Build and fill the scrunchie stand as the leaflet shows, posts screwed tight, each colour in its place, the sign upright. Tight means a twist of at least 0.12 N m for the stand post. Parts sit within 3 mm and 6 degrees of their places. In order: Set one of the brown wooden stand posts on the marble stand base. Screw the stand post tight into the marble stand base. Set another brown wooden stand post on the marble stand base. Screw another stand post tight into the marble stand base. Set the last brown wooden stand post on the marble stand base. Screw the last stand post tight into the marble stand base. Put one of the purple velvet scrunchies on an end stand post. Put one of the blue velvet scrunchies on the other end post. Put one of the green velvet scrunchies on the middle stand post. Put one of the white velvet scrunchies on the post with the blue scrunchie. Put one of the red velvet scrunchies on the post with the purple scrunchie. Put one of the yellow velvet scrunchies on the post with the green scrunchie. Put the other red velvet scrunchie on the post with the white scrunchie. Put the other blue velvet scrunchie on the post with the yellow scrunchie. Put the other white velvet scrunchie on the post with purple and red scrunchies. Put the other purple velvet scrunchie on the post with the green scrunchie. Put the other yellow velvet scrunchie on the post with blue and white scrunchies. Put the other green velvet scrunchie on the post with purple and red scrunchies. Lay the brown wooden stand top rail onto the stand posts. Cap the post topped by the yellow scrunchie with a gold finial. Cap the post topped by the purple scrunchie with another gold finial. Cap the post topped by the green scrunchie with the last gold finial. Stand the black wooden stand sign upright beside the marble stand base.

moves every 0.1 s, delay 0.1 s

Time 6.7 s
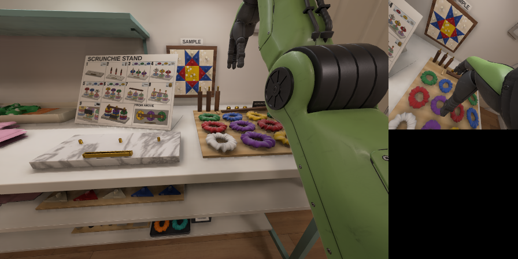C524 R530495359499600500504500600096t515488623i521606624m504606625r487607622e538506292 E502524

hold
E502510
E506534
E512568
E518599
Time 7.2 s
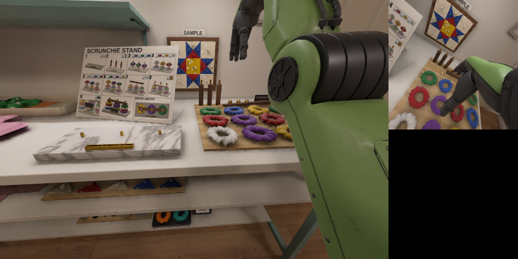C531 R533493359500600500506500600096t515488623i521606624m504606625r487607622e539503292 E503531

E521620
E522624
E520610
E514580
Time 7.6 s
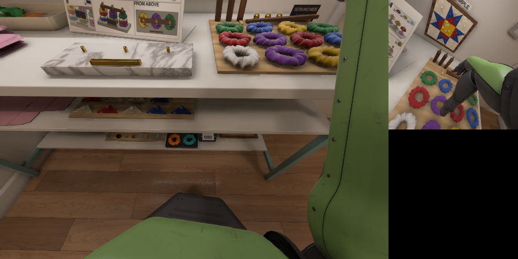C560 R545482361500600500515500599096t515488623i521606624m504606625r487607622e545492294 E508560

hold
hold
hold
hold
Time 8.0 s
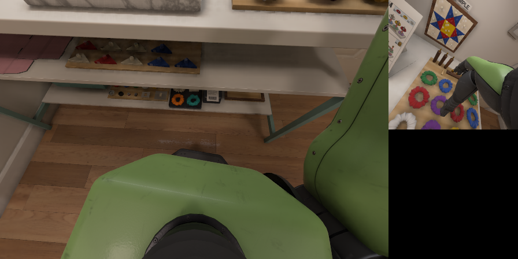C569 R548479363500600500518500598096t515488623i521606624m504606625r487607622e547489296 E510569

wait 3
R500499500
R500497500e500497500
R500494500e500495501
R500491500e500492501
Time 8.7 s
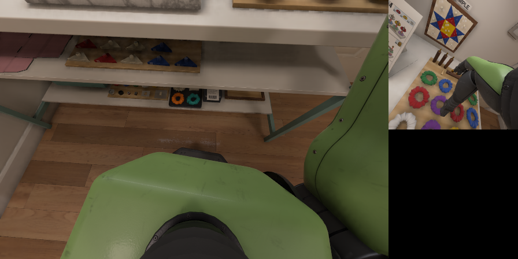C569 R548479363500600500518500598096t515488623i521606624m504606625r487607622e547489296 E510569

R500487500e500488501
R500483500e500484501
R500481500e500481500
R500479500e499475496
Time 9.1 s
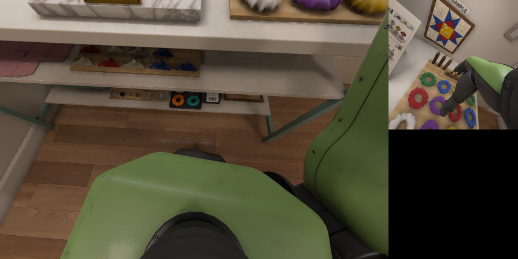C569 R548479363500600500518500598096t515488623i521606624m504606625r487607622e547488296 E510569

R500475500e498467488
R499473500e497464487
R499473500e498469491
R500476501e499474497
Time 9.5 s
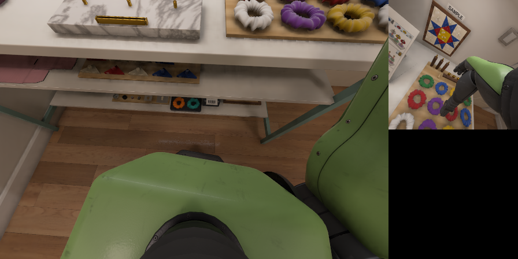C569 R548478363500600500518500598096t515488623i521606624m504606625r487607622e546483291 E510569

R500476501e500476499
R500478501e500479502
R500476501e500477500
R500477501e500477500
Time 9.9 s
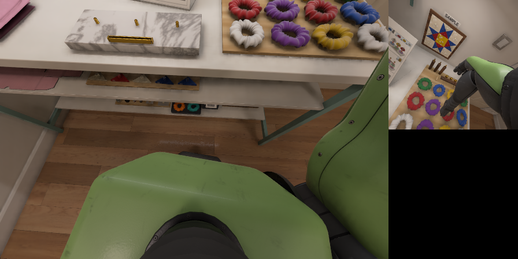C569 R548478363500600500518500598096t515488623i521606624m504606625r487607622e546484291 E510569

R500476500e500478500
R500477500e500478501
R500476500e500477499
R500476500e500476499
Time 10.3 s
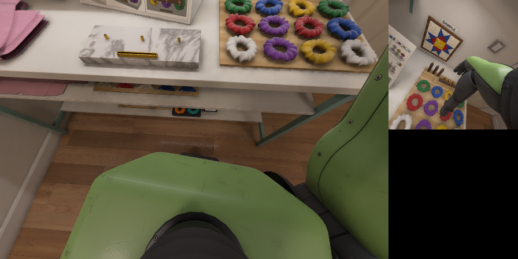C569 R548478363500600500518500598096t515488623i521606624m504606625r487607622e546484291 E510569

R500475500e500476498
R500476500e500476498
R500477500e500479502
R500477501e500479501
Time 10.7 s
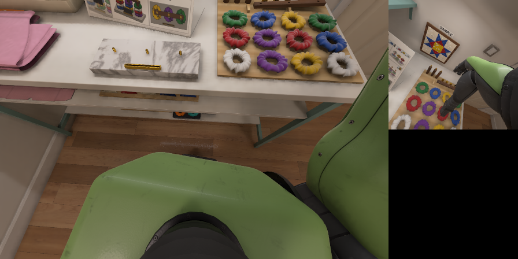C569 R548478363500600501518499598096t515488623i521606624m504606625r487607622e546484291 E510569

R500477501e500477499
R500475500e499475497
R499475500e499476498
R500476500e500476499
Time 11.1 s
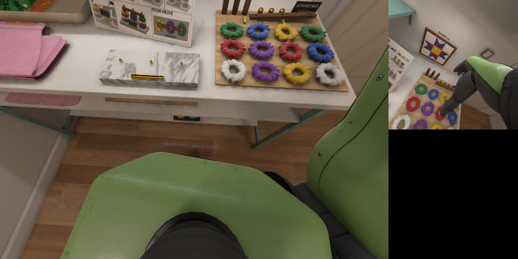C569 R548477363500600501518499598096t515488623i521606624m504606625r487607622e546483291 E510569

R500477501e500477499
R500477501e500477500
R500476500e500478501
R499477500e500479502
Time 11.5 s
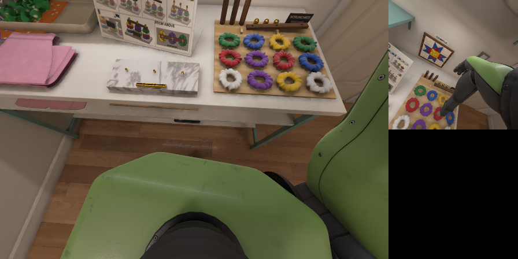C569 R548478363500600501518499598096t515488623i521606624m504606625r487607622e546483291 E510569

R500476500e500477499
R500477501e500479501
R500477500e500479501
R500476500e500476499
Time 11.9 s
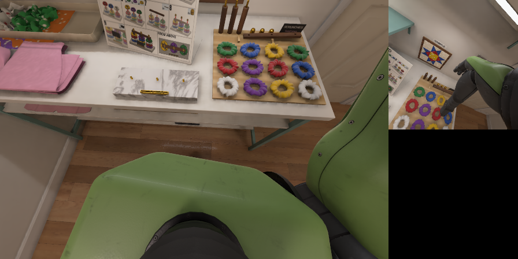C569 R548478363500600501518499598096t515488623i521606624m504606625r487607622e546484292 E510569

R500476500e500477499
R499475500e500476498
R500476501e500476498
R500476500e500476499
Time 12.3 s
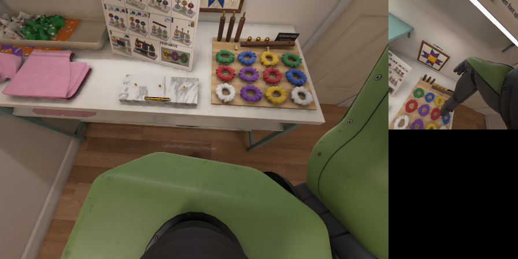C569 R548478363500600501518499598096t515488623i521606624m504606625r487607622e546483291 E510569

R500478500e501481503
R500481500e502488510
R500484501e503494515
R500487501e502494510
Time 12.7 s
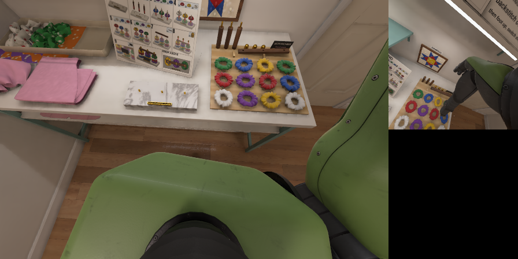C569 R548478363500600501518500598096t515488623i521606624m504606625r487607622e546487295 E510569

R500490500e501493503
R500494499
R500497499e500497499
hold
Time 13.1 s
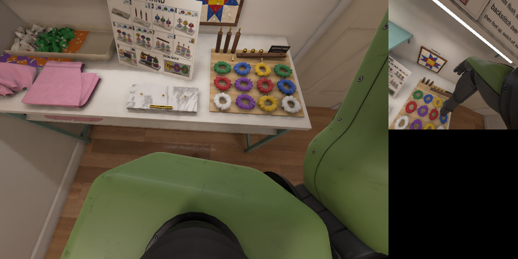C569 R548479363500600500518500598096t515488623i521606624m504606625r487607622e547489296 E510569

hold
hold
hold
E500499
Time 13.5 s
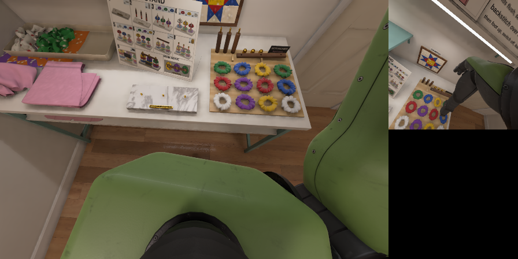C569 R548479363500600500518500598096t515488623i521606624m504606625r487607622e547489296 E510569

E497484
E490458
E484432
E481422
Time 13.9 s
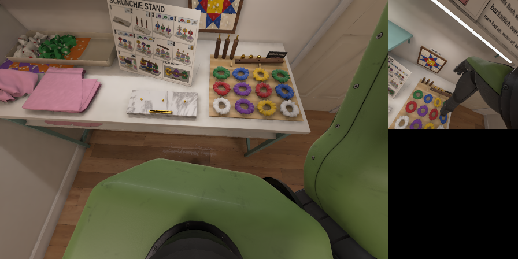C563 R546481362500600500515500599096t515488623i521606624m504606625r487607622e545491295 E509563

E484435
hold
hold
hold
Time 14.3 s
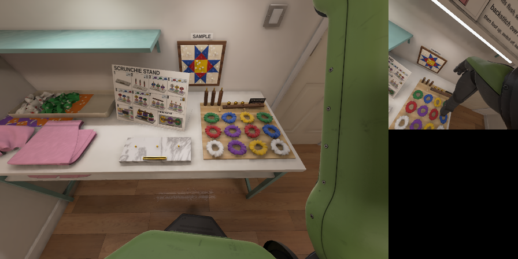C549 R538486361499600500509500600096t515488623i521606624m504606625r487607622e541496294 E505549

hold
hold
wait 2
R500505504
R500511510
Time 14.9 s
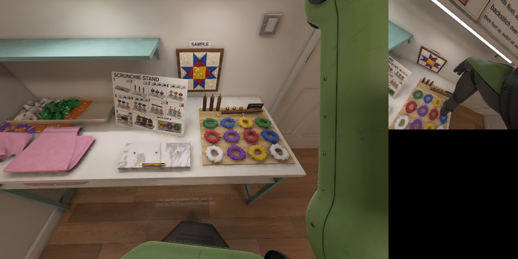C548 R537486361499600501509500600096t515488623i521606624m504606625r487607622e541497294 E505548

R501521520500499500500
R502530527500498500500
R503536530
R502537530500498500500
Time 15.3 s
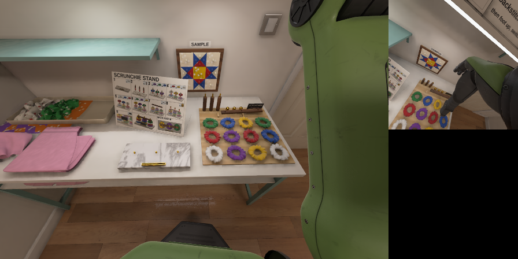C548 R538496370500600500507500600096t515488623i521606624m504606625r487607622e542506301 E505548

R502537528
R501537526500498500500
R500538524500498500500
R499539523500498500500
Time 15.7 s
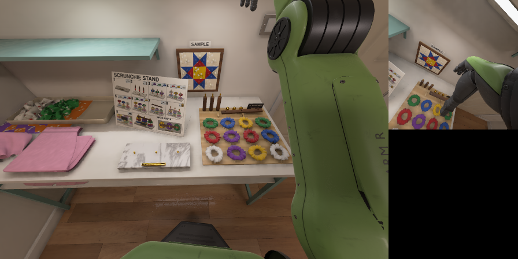C548 R538512382500600500505500600096t515488623i521606624m504606625r487607622e542518308 E505548

R500540522
R500540521500499500500
R500541520500498500500
R500542520
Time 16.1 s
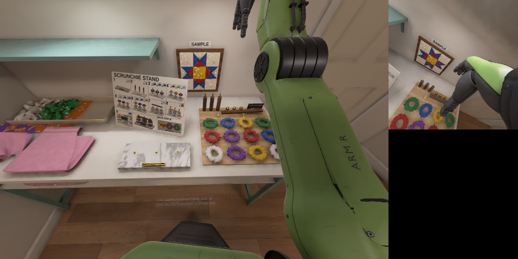C548 R538529391500600500503500600096t515488623i521606624m504606625r487607622e542530312 E505548

R499543518500499500500
R499543516500498500500
R499543514
R499544513
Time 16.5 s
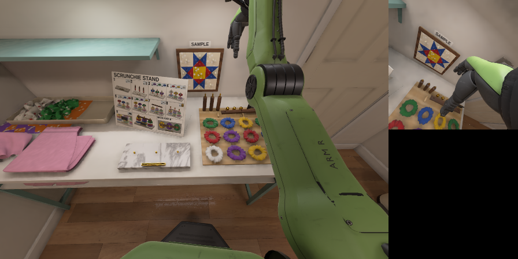C548 R538548398500600500500500600096t515488623i521606624m504606625r487607622e542542315 E505548

R499545511500499500500
R499545509
R499546507501499500500
R498546505501498500500
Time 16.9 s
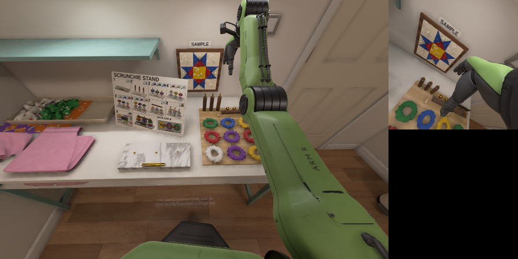C548 R538567403500600500499500600096t515488623i521606624m504606625r487607622e542557315 E505548

R497547504
R497543503
R498533501
R499520499500500500500
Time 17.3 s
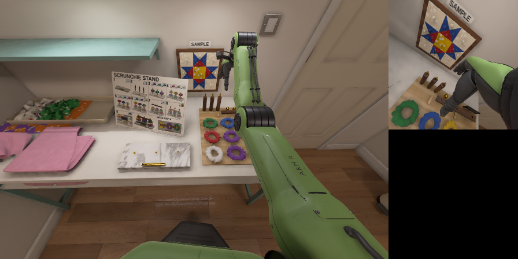C548 R537586404499600500497500600096t515488623i521606624m504606625r487607622e542569314 E505548

R500509499
hold
hold
B501500500
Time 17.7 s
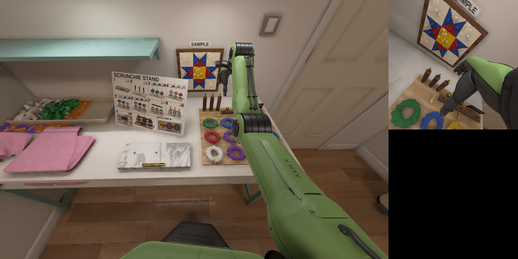C548 R537589404499600500497500600096t515488623i521606624m504606625r487607622e542571313 E505548

B510500500
B524500500
B535500500
B536500500
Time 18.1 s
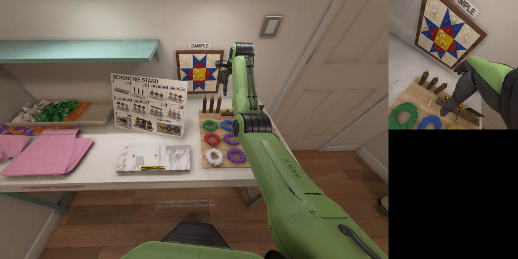C548 R537589404499600501497499600096t515488623i521606624m504606625r487607622e542571314 E505548

B526500500
hold
hold
hold
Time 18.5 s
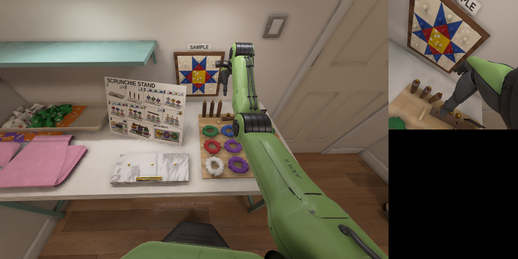C548 R537589404499600500497500600096t515488623i521606624m504606625r487607622e542571314 E505548

hold
hold
hold
R499499499
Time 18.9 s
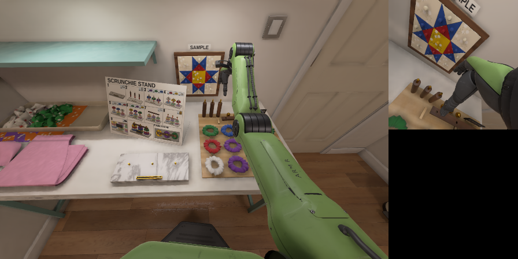C548 R537589404499600500497500600096t515488623i521606624m504606625r487607622e542571313 E505548

hold
hold
hold
hold
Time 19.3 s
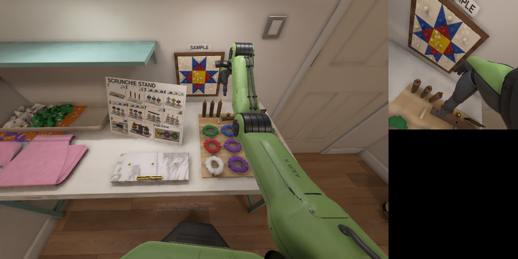C548 R537589404499600500497500600096t515488623i521606624m504606625r487607622e542571313 E505548

hold
Ri501500500m501500500r500484501
Ri502500500r500456492
Rm502500500r502437465
Ri502500500r503451448
Rr503477456
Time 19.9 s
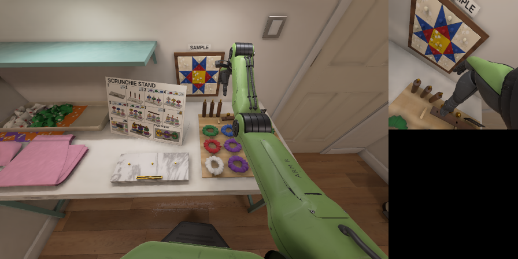C548 R537589404499600500497500600096t515488623i523605624m505606625r488551603e542571313 E505548

Rr501496478
Rr500499493
Rt500502501i500496501m500498500r500500496
R500504500500500500500t500510501i500486501m500489500
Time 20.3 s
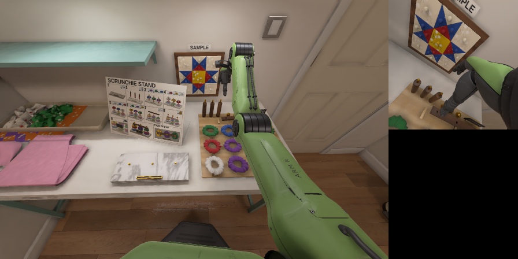C548 R537589404499600500497500600096t515488623i524605624m506606625r490539569e542571313 E505548

R500509500t500511501i500486501m500488500r500501498
R500518501t500514501i500489500m500488500
R501525501t500512500i500490500m500488500
R501530500t500513500i500489500m500488500
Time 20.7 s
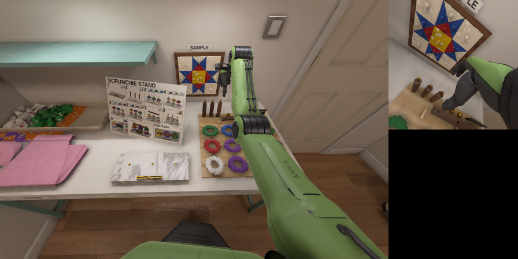C548 R537595404499600500497500600075t515501625i524590626m506593625r490540566e542575312 E505548

R501532500t500504500i500499500m500496500
R501531500t501516499i499493499m500493499r500500499
R501530500t500504500i500498500m500496500r500500501
R501530500t500514499i499491499m500492499r500500499
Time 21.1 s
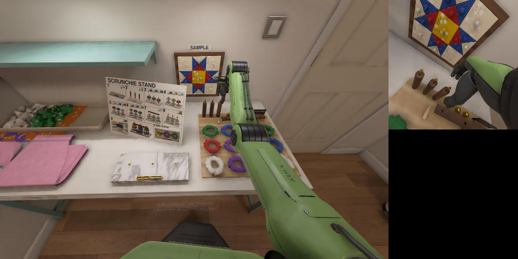C548 R537608404499600500497500600053t516514624i523582625m506583625r490540566e542582310 E505548

R500529501t499497500i501500500m500499500r500500501
R500523501i500501500
R500516500
R501508499
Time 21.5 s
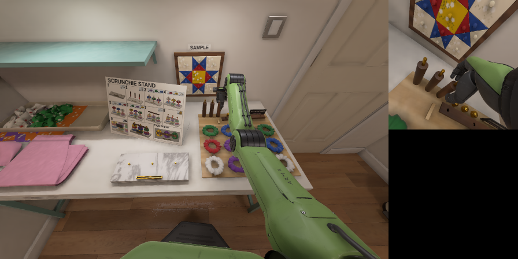C548 R537619405499600500496500600050t515515624i524580625m506580625r490540566e542585309 E505548

hold
hold
hold
R499500501t500503500i500498500m500498500
R499500502t500505500i500495500m500496500
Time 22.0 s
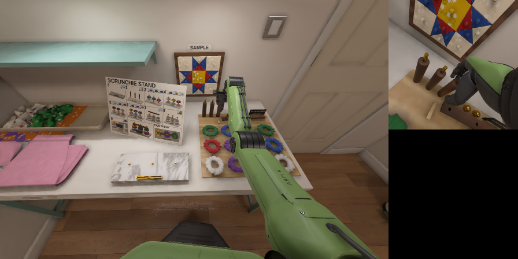C548 R537620405499600500497500600051t515514624i523580625m506580625r490540567e542586309 E505548

hold
Rt500504500i500495500m500496500
Rt500504500i500495500m500496500
Ri500495500m500496500
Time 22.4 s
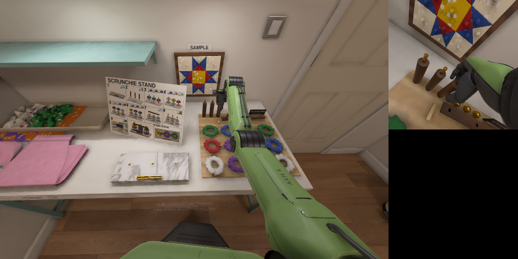C548 R537620405499600500497500600040t515520624i523574625m506575625r490540567e542585309 E505548

Rt500504500i500495500m500496500
Rt500504500i500495500m500496500
Rt500504500i500495500m500496501
Rt500504500i500495500m500496501
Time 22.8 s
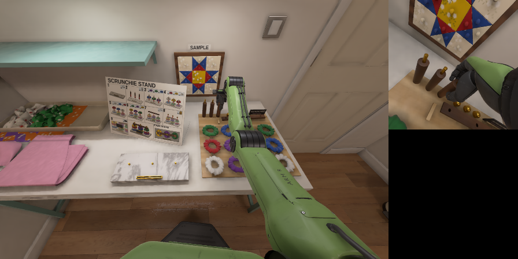C548 R537620405499600500497500600030t515524624i523567625m506570625r490540567e542585309 E505548

Rt500504500i500495500m500496500
Rt500504500i500495500m500494500
Rt500504500i500495500m500494500
Rt500499500i500499500
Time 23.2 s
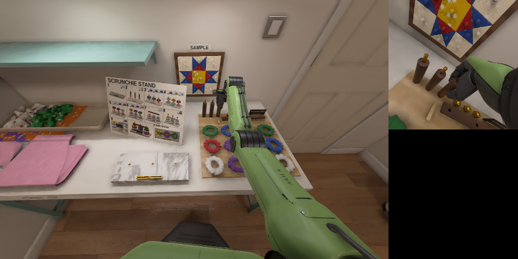C548 R537620405499600500497500600021t515527625i524562626m506564626r490540567e542585309 E505548

Rt500499500m500495500
R500497500m500494500
R500493500e500493500
R500489500m500494500e500487500
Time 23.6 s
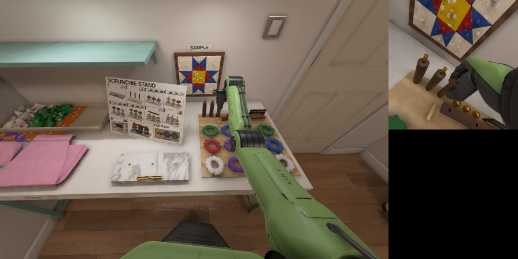C548 R537620405499600500497500600020t515526625i524562626m506558626r490540567e542585309 E505548

R500485500m500494500e500483500
R500482500m500494500e500482500
R500478500t501509498i500496499m500497498r500500499e500480501
R500475500t502519495i499491497m500494496r500500497e500478501
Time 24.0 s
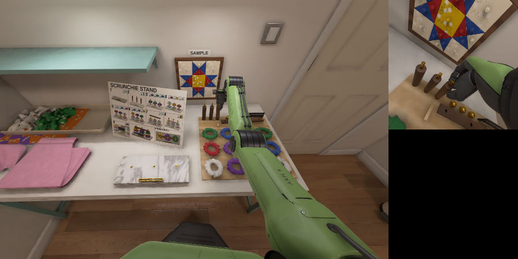C548 R537620405499600500497500600014t515527624i523562625m506551626r490540566e542585309 E505548

R500474500t503527491i498487496m499491494e500477501
R500477500t499501501i500498500m500500501r500500501e500478500
R500478500t499494502i501503501m500502501r500500502e500479500
R500481500t500502500i500498500m501498500r500500499e500480500
